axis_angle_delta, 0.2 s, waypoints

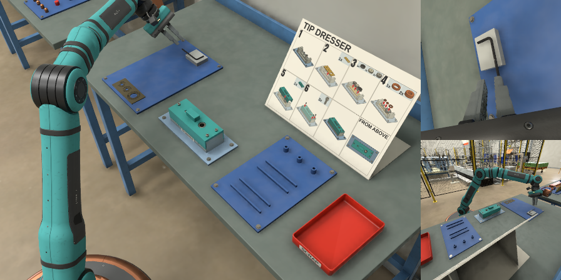R 934 161 76, 26 -57 -78, -81 31 -49, 13. Camera -177 -740 1018, 56 40 -72, 52 -85 -7

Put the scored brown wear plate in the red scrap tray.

position: -5.2 0.9 3.3; rotation: 0.89 0.41 0.19 7.9; gripper: 3.3
